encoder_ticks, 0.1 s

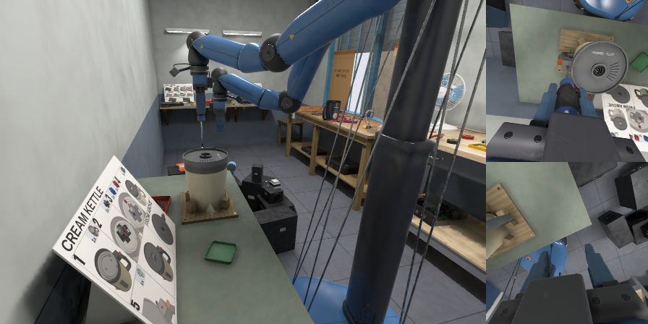R joints 29 13 99 0 -112 -21, 454 -419 245, 0 0 -100, -14 -99 0, 57. L joints -45 54 50 0 -103 -130, 530 -230 359, 0 0 -100, -9 100 0, 33. Torso joints 842. Base. Camera 480 739 507, -10 -93 -35, -99 11 1
2374,2197,3179,2051,769,1811,57,1539,2662,2613,2047,872,569,33,842,0,0,2048

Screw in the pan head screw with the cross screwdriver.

2374,2197,3180,2051,769,1812,57,1539,2663,2613,2046,870,825,0,842,0,0,2048
